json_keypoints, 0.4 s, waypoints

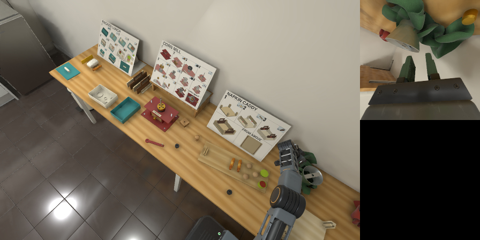R 52 -656 139, -68 -34 -65, 71 -56 -44, 27. Base. Camera 397 94 1121, 31 -43 -85, -76 -65 5
{"arm": {"points": [133.0, -614.7, 217.3, 35.5, -642.5, 149.0, 68.5, -668.5, 128.5]}, "base": [0.0, 0.0, 0.000]}

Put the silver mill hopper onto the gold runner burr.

{"arm": {"points": [88.5, -640.5, 200.3, -8.5, -666.5, 130.5, 22.9, -697.0, 113.9]}, "base": [-0.1, 0.0, 0.000]}
